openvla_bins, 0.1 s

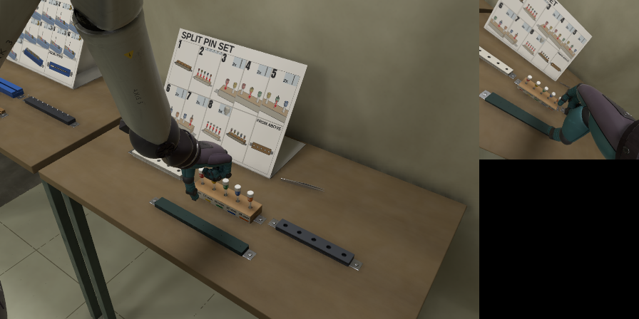R -69 52 873, 3 76 65, 59 -54 60, 32, tips 15 14 124, 15 79 125, 6 44 74, -10 40 66, -21 39 59. Base. Camera 725, 0 -79 -61

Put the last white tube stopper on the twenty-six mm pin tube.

done
